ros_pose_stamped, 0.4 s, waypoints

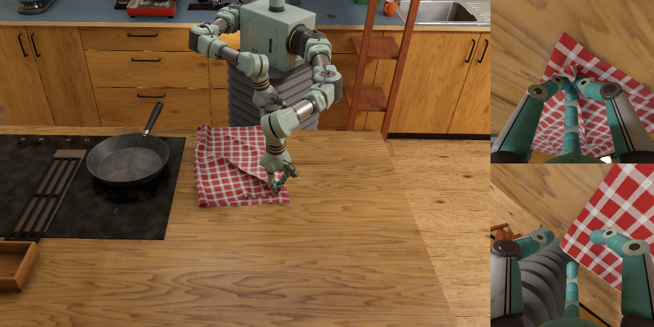R 306 260 66, -22 17 -96, 76 -59 -28, 55, tips 0 -36 147, 31 18 147, -31 18 147. L 555 511 47, -8 -3 -100, 92 38 -9, 0, tips 0 8 147, 5 -6 148, -4 -5 147. Camera 1378 1223 980, -55 -57 -62, -72 69 1
right_pose: {position: {x: 0.3062, y: 0.2600, z: 0.0656}, orientation: {x: -0.890, y: -0.435, z: 0.062, w: 0.125}}
right_gripper: {position: 0.0551}
right_thumb: {thumb_x: 0.0000, thumb_y: -0.0356, thumb_z: 0.1468}
right_index: {index_x: 0.0307, index_y: 0.0177, index_z: 0.1466}
right_middle: {middle_x: -0.0308, middle_y: 0.0177, middle_z: 0.1468}
left_pose: {position: {x: 0.5551, y: 0.5112, z: 0.0466}, orientation: {x: -0.557, y: -0.829, z: 0.035, w: 0.026}}
left_gripper: {position: 0.0000}
left_thumb: {thumb_x: 0.0000, thumb_y: 0.0079, thumb_z: 0.1466}
left_index: {index_x: 0.0055, index_y: -0.0056, index_z: 0.1478}
left_middle: {middle_x: -0.0042, middle_y: -0.0047, middle_z: 0.1472}

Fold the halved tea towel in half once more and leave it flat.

right_pose: {position: {x: 0.3028, y: 0.2560, z: 0.0670}, orientation: {x: -0.889, y: -0.435, z: 0.062, w: 0.124}}
right_gripper: {position: 0.0553}
right_thumb: {thumb_x: 0.0000, thumb_y: -0.0360, thumb_z: 0.1467}
right_index: {index_x: 0.0304, index_y: 0.0179, index_z: 0.1466}
right_middle: {middle_x: -0.0310, middle_y: 0.0177, middle_z: 0.1467}
left_pose: {position: {x: 0.5589, y: 0.5147, z: 0.0443}, orientation: {x: -0.557, y: -0.829, z: 0.035, w: 0.027}}
left_gripper: {position: 0.0515}
left_thumb: {thumb_x: 0.0000, thumb_y: -0.0251, thumb_z: 0.1212}
left_index: {index_x: -0.0322, index_y: 0.0185, index_z: 0.1057}
left_middle: {middle_x: 0.0344, middle_y: 0.0200, middle_z: 0.1046}
